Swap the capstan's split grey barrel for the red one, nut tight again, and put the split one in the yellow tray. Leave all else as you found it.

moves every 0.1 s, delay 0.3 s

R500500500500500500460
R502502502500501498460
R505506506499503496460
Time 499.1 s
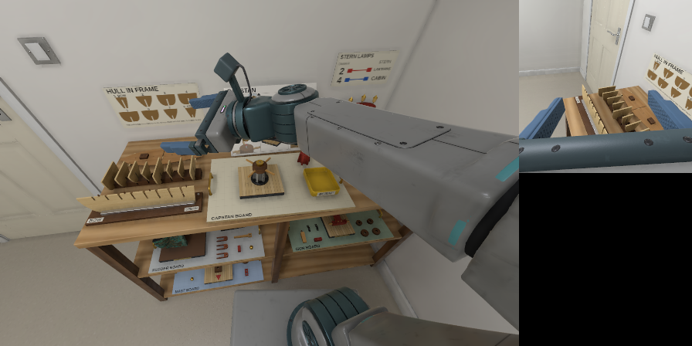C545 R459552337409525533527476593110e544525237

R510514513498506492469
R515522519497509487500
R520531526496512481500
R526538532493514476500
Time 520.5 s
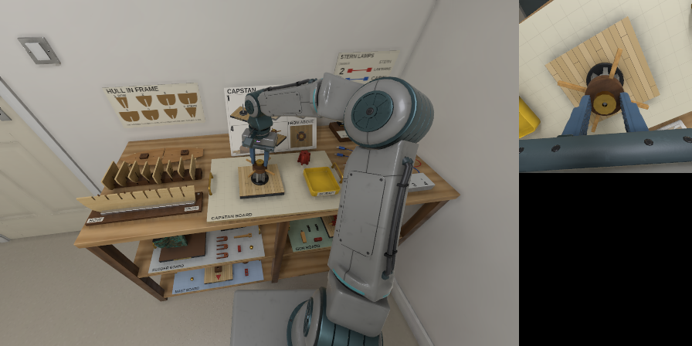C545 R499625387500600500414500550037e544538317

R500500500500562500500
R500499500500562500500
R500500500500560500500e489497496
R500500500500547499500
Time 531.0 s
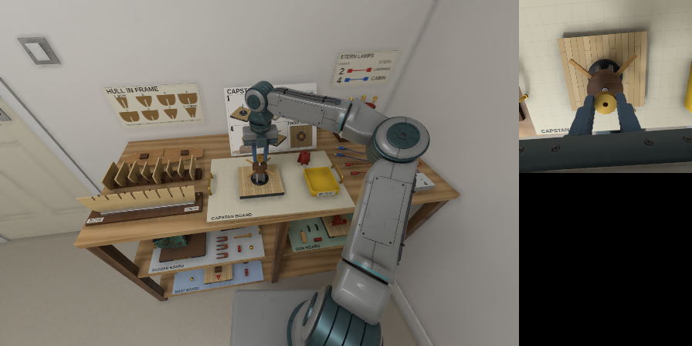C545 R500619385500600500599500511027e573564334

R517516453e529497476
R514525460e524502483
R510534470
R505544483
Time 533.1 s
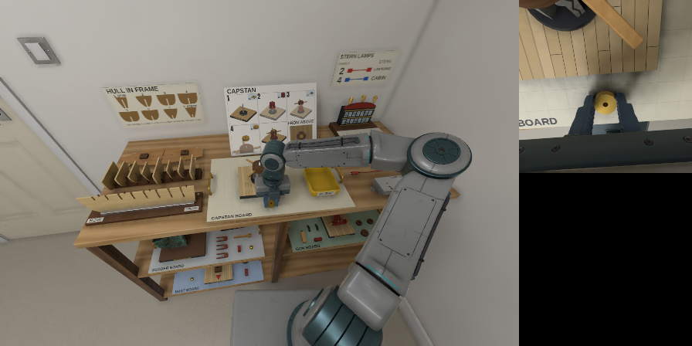C545 R509650358500600500599500511036e589570327

R500497500501500500500
R500489501503500501500
R499478503507500502500
R496466507513500504500
R492458512519500505533e506478475
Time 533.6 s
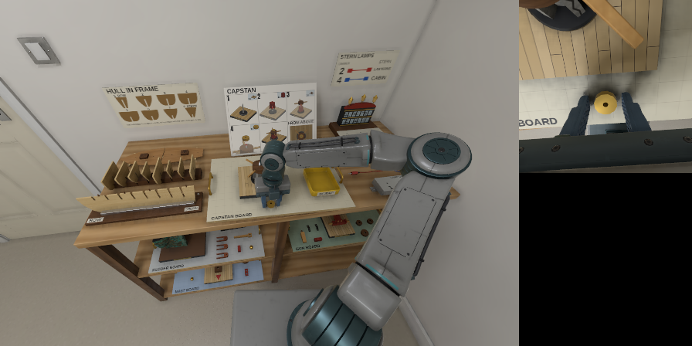C545 R509649358500600501599500511041e589569326

R488452517525500505500e503475473
R486453522529501505500e498474474
R485458526530501504500
R486469528529501502500
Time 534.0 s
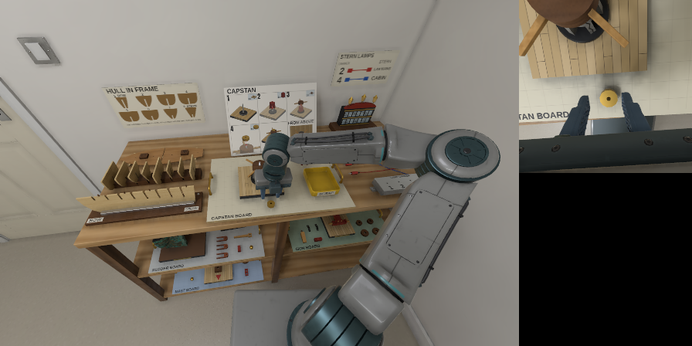C545 R507635362495598522599503511068e591560317

R489484529525501501500
R492497526520501500500
R496504522513501500500e490499509
R498506514507500500500
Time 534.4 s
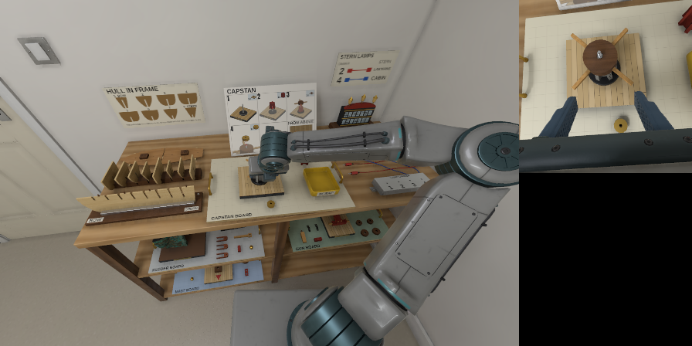C545 R502619372492580559599502511074e586551310

R500505506503500500500
hold
R500500500
hold
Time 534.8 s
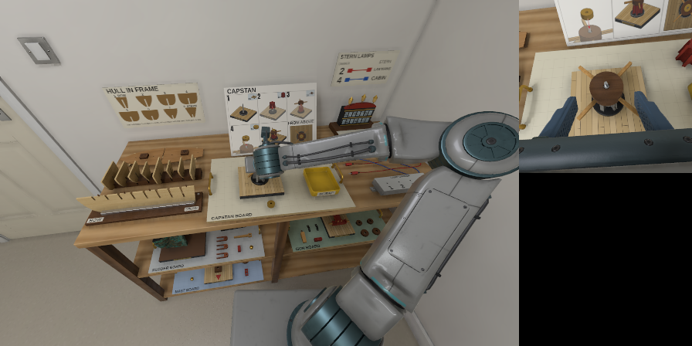C545 R500621380492570571599500510074e584551313

R500502502500500500496
R500506507
R499511513
R498515517
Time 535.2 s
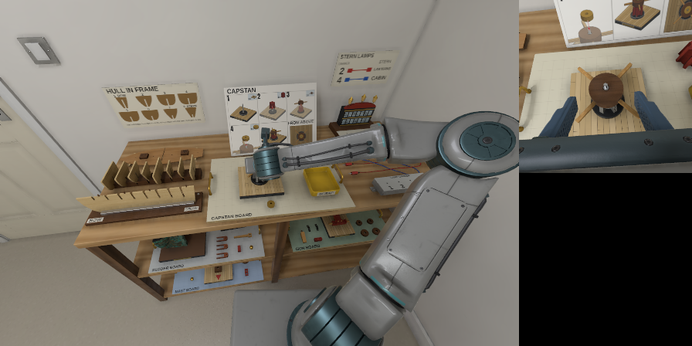C545 R500621380492569572599500510074e583551313

R498516517
R499513513
R499508508
R499504505
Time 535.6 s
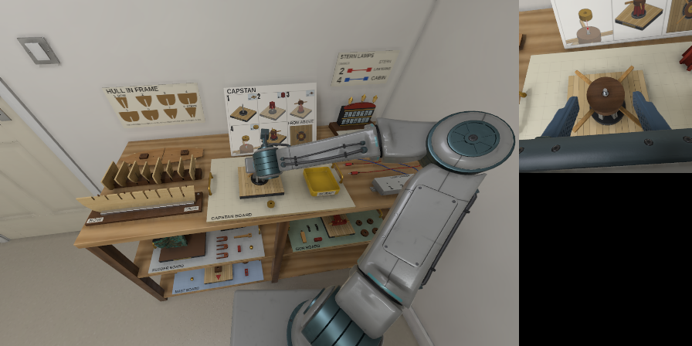C545 R500626386493569572599500510070e582554319

R500502503
hold
R500500500
R500500500500500500460
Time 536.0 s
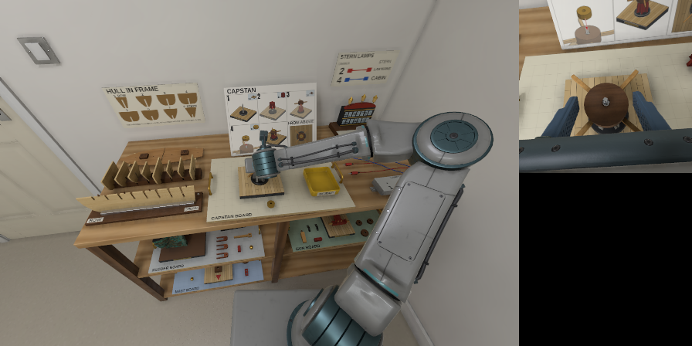C545 R499629389492569572599500510070e581555321

hold
R500500500
hold
hold
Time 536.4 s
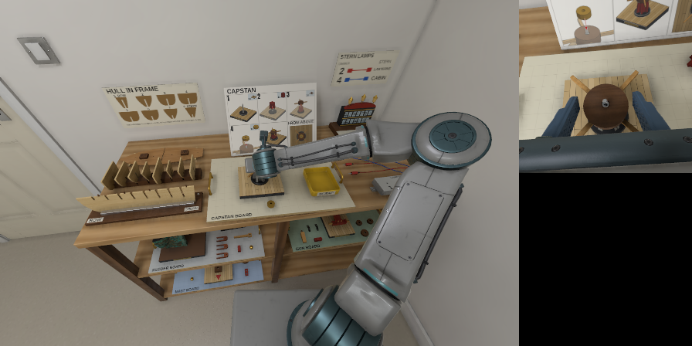C545 R499629389492569572599500510055e581555321

hold
R500491500e502498497
R500480500e502494492
R500470500e502489486
R499467499e500487484
R498469496500502500500e498487485
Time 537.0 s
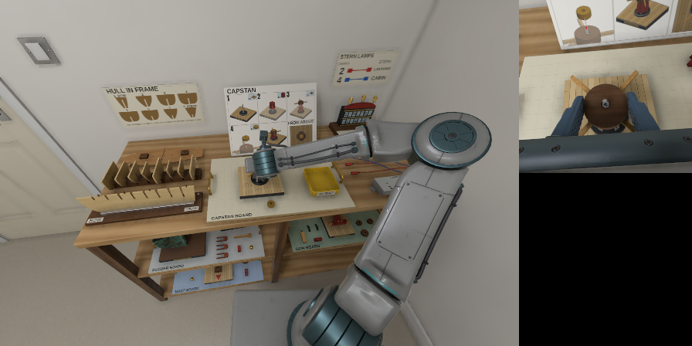C545 R499627389492569572599500510054e582554319

R496477490500503500500
R491489481500506500500
R486499470500510500500
R480505460500513500500
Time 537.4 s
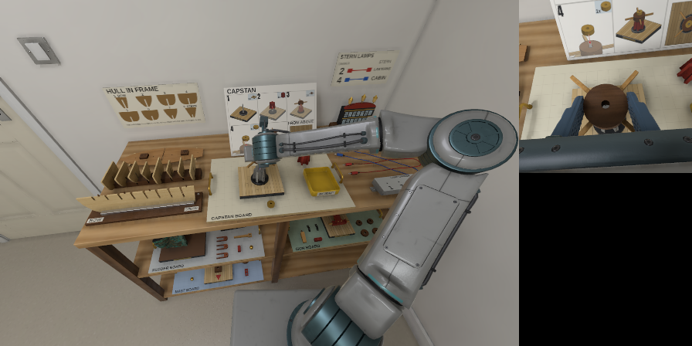C545 R499614388493570572600500509054e581549314

R477509455500514499500e456478500
R477514454500514499500e452482503
R479521456499514500500e449487505
R483531464499511500500e452494511
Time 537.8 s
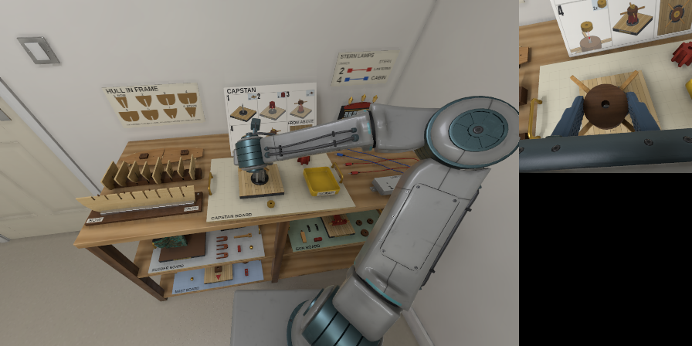C545 R492614375504569572600501494054e567541312

R488540474499508500500e457504520
R494548487e465515529
R497550494e473523533
R500544498e481524530
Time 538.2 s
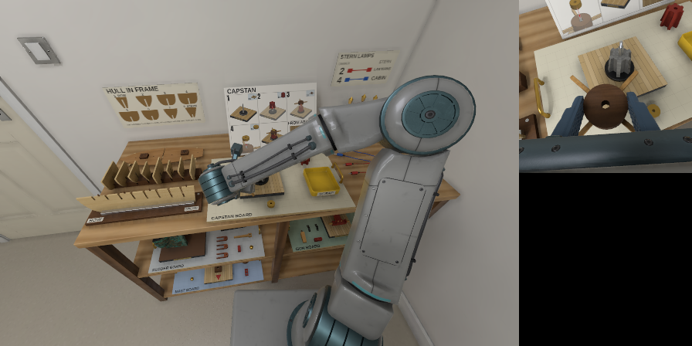C545 R484624359516569570597500477054e548538317

R500534499e485522524
R500523500500500500500
R500515500
R500508500
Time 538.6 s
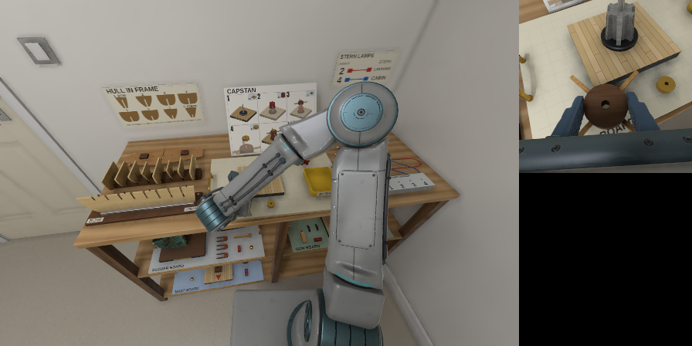C545 R483643356518569570597500475054e539547328

hold
hold
R500500500500500500500
hold
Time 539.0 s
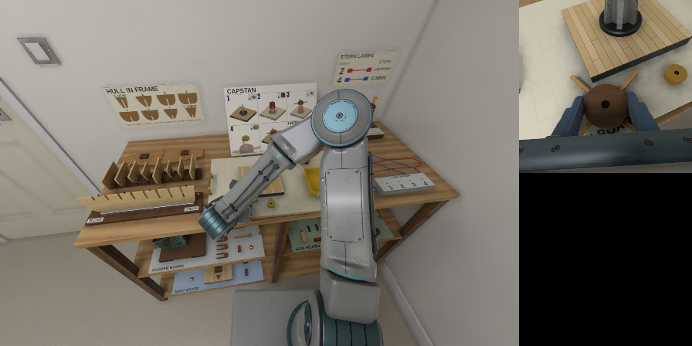C545 R483648356518569570597500475054e536550332

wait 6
R500500500500500500516
hold
hold
R500494497
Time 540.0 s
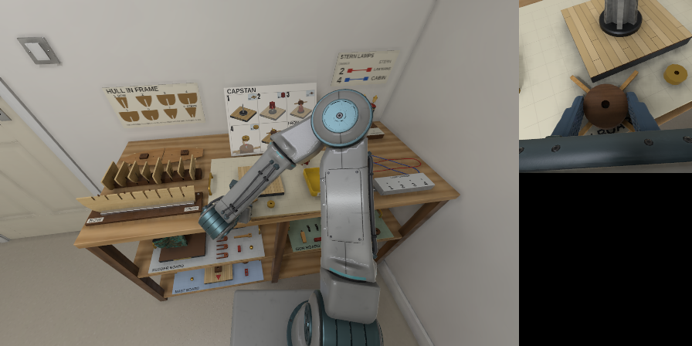C545 R483648356518569570597500475071e537549331

R499486494500498500500
R502475494500494500500
R507468497500490500500e533475467
R514468505500486500500e543472456
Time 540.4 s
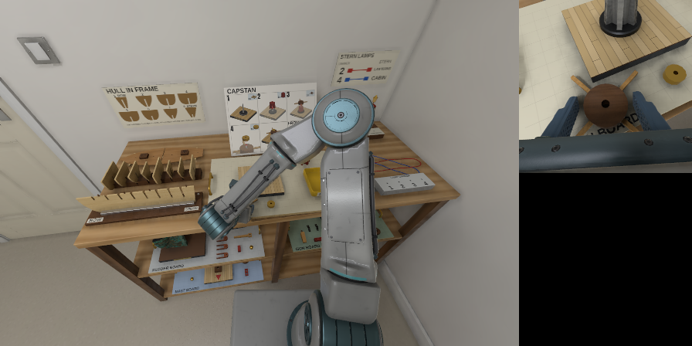C545 R483645355517569570597500476070e537547329

R520475513500484500500e546473449
R524480518500482500500e550483455
R526482520499481500500e559498466
R527482521499481500500e566510472
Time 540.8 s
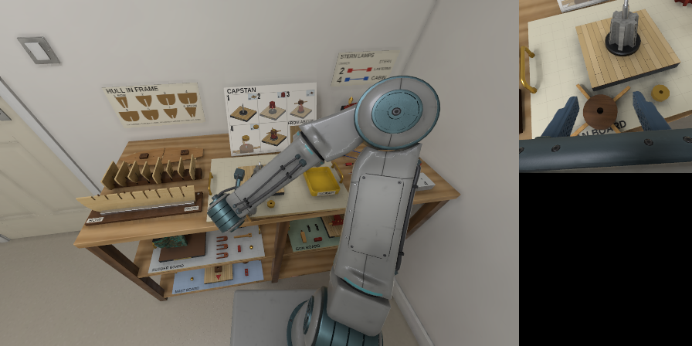C545 R488633357504569572600500494070e553536312

R528482523500480501500
R529482526501477501500
R528485529501476500500
R518494529501477500500
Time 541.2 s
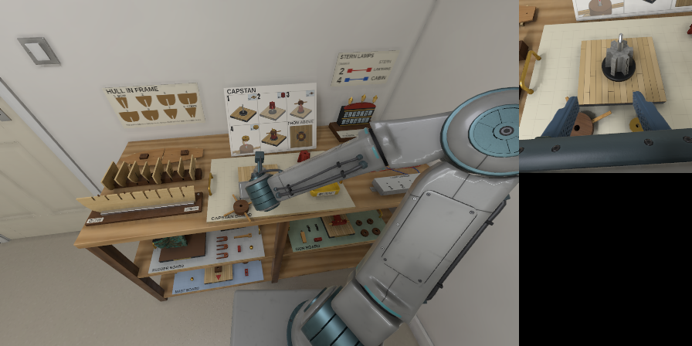C545 R498626365485570570598500521070e578539299

R506504527501479500500
R498511521500484500500
R495511513500490500500
R496507505
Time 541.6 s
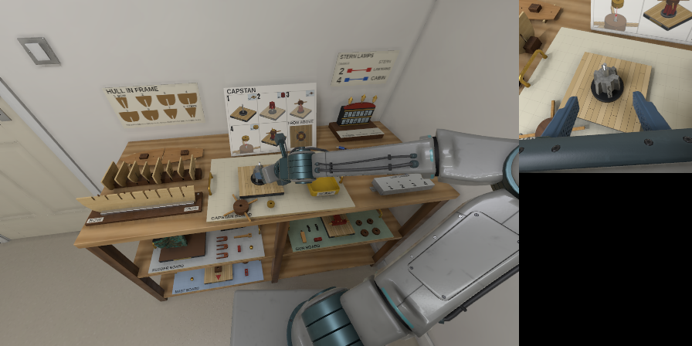C545 R506623376463570562586500551070e594548294

hold
R500500500
hold
R499501502500500500496
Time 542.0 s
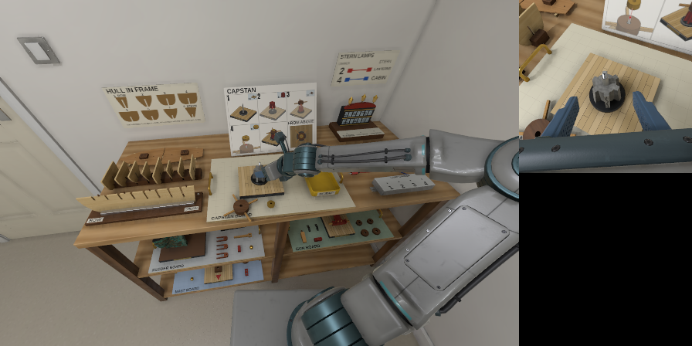C545 R505626380458570558581500559070e595551299

R496506506
R492512511
R489518516e498517529
R488520517
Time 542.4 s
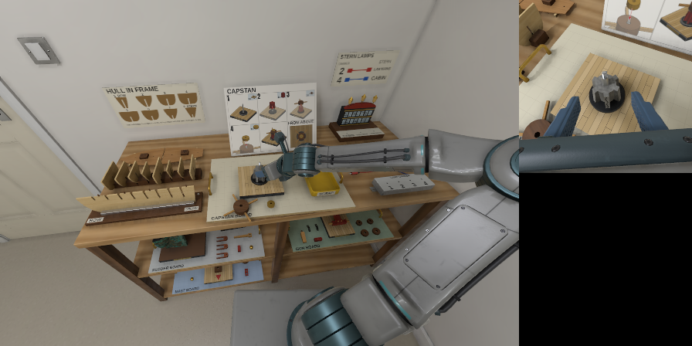C545 R504627381458570558581500558066e595551301

R490517514
R492511509
R496506505
R499503504
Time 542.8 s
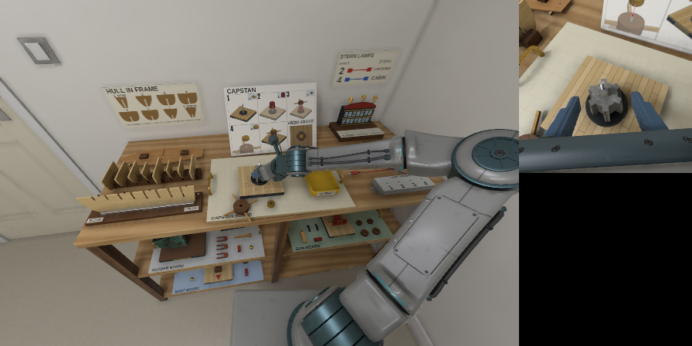C545 R500635387458570558581500559066e593558312

hold
R500500500
R500500499500500500463
hold
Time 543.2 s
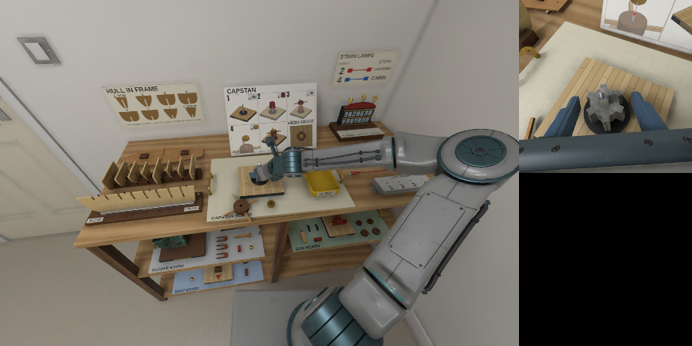C545 R499636389458570558581500558066e593560315

R500500500
hold
hold
hold
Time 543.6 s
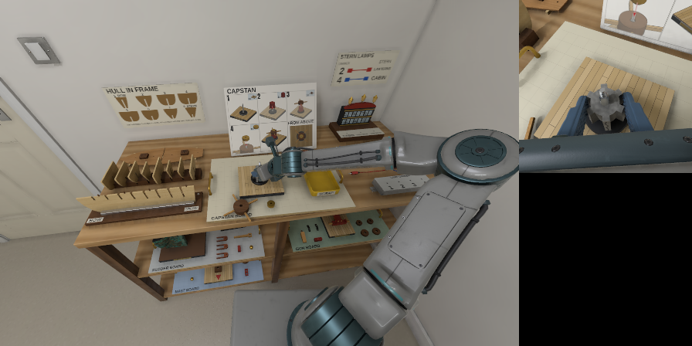C545 R499636389458570558581500558045e593560314

R500490500
R500479500
R500467500e492476480
R500462500e494479479
R501459500e498484480
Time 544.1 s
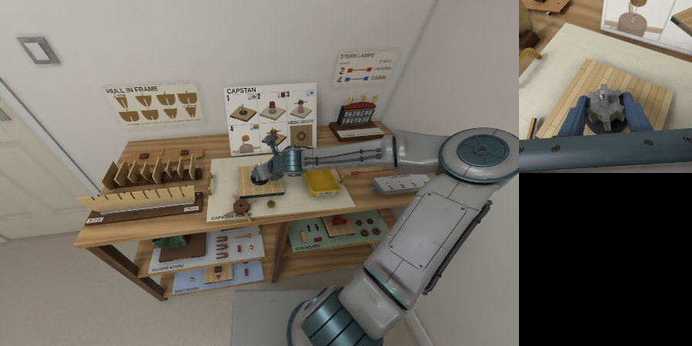C545 R499633389458570558581500558045e591556312

R502460500500501500500e502491483
R510470501500503500500
R520482500500506500500
R537493500501510500500
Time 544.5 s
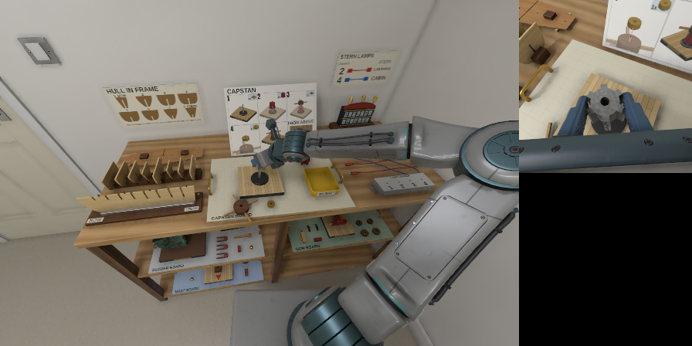C545 R499617389458570558581500558045e590550304

R550501499501514500500
R560505499500517500500
R563506499499518500500
R564506498500519500500e506495467
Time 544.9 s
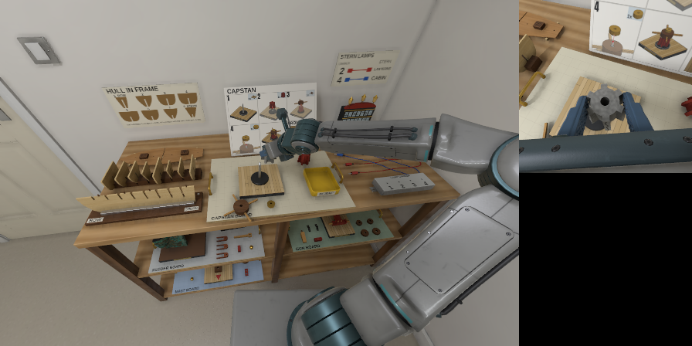C545 R512612389466569564588500547045e594547293

R564507498500519500500
R562513498500518499500
R558520498500517499500
R546529498500513500500e509508496
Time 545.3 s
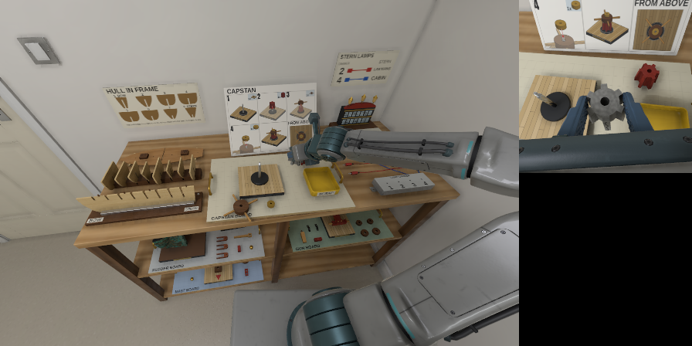C545 R539615388483569570597501522045e597545279

R532535499500510500500e518518507
R517532500
R507524500
R501512499
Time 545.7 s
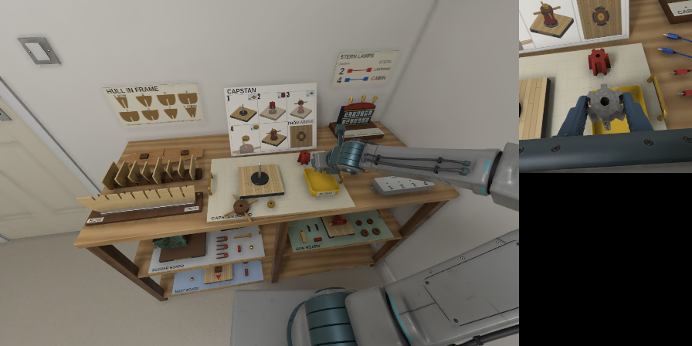C545 R558626387497569572600501503045e601548276

hold
hold
R500500500
R501501500
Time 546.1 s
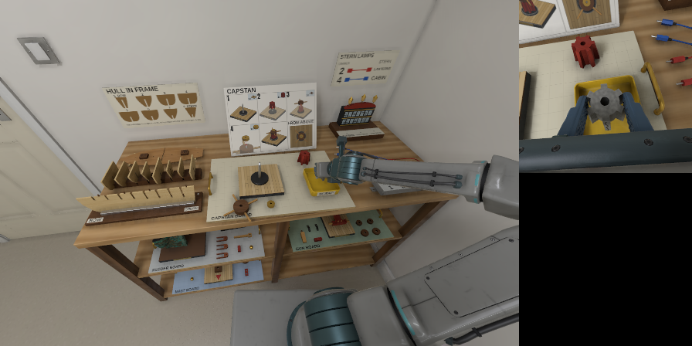C545 R560632387499569572600500502045e604552279

R501507499
R501514499500501500500
R501520499
R501520499
